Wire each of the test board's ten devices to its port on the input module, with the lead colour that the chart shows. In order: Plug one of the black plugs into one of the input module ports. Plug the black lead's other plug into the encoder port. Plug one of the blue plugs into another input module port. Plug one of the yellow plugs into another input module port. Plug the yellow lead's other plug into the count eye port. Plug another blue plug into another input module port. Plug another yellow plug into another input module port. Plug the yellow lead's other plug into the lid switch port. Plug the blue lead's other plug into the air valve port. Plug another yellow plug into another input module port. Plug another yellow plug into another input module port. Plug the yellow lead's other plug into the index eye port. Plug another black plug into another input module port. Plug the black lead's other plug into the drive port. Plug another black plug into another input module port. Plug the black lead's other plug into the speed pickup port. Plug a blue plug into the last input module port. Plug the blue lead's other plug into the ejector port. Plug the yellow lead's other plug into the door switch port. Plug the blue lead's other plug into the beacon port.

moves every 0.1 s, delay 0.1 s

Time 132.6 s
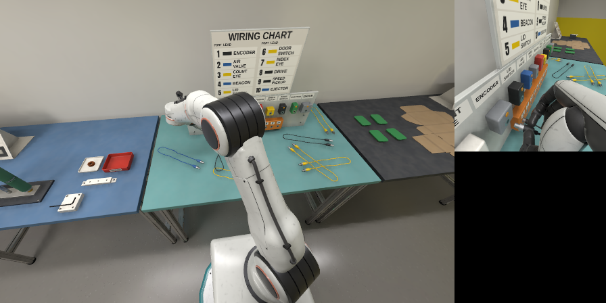C549 R480652430489585552598501519000t525551655i526580657m509562594r486559584l470557576e507552310 E492549

R499498500500504501500
R500498501500503501500
R500498501500503500500
R500498502
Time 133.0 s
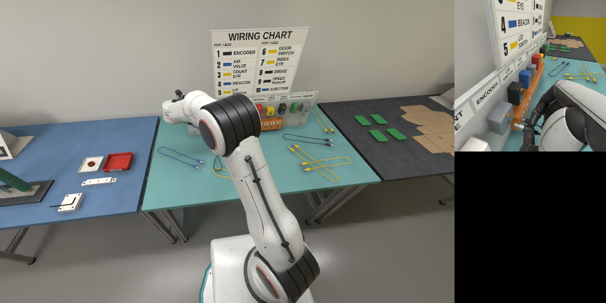C549 R479652431492585553599501514000t525551655i526580657m509562594r486559584l470557576e505554312 E492549

R500499504500501500500
R501498505
R501498504
R500498503
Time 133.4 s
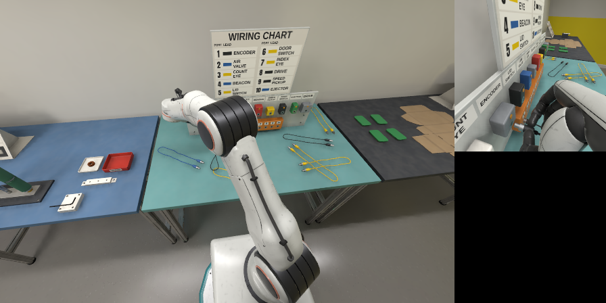C549 R479651433492585552599501513000t525551655i526580657m509562594r486559584l470557576e505555313 E492549

R500499502
R501499501
R502499501
R501499502
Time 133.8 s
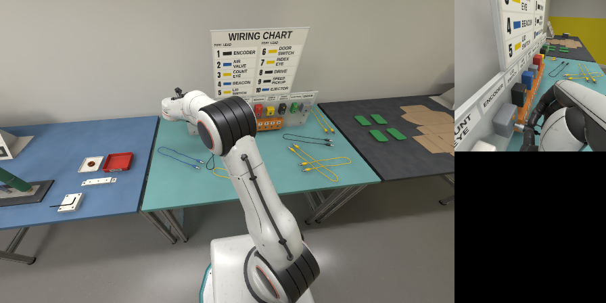C549 R479651434492585552599501513000t525551655i526580657m509562594r486559584l470557576e504556314 E492549

hold
R500499501
hold
R501499502
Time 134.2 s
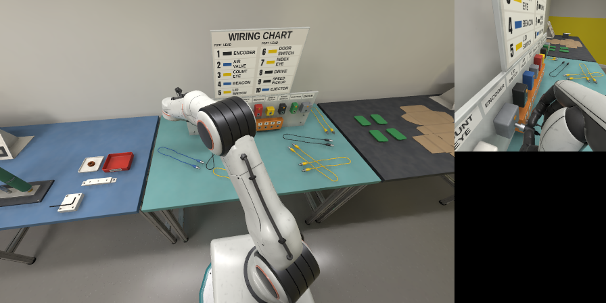C549 R478652434492585552599501513000t525551655i526580657m509562594r486559584l470557576e504556315 E492549

hold
R501499501i501496498
R501498501
hold
